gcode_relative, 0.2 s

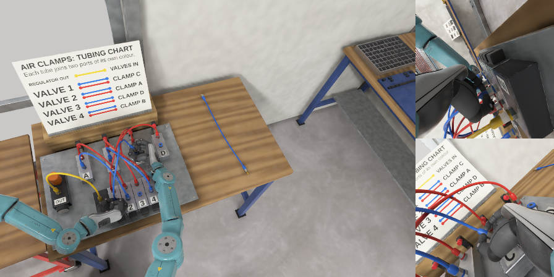R 748 -8 83, 9 98 -15, 99 -11 -9, 1, tips 18 35 106, 19 57 107, 7 45 63. L 536 -25 80, 91 18 -37, -18 98 3, 0, tips 18 -36 106, 19 -58 108, 7 -45 63. Base. Camera 256 -300 1125, 51 -1 -86, 19 -97 12

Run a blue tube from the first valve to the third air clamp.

T1 G91 G1 X-0.2 Y-2.9 Z0.1 A0.0 B0.0 C0.0 S0.6
T2 G91 G1 X0.0 Y0.0 Z0.0 A0.0 B0.0 C0.0 S0.0
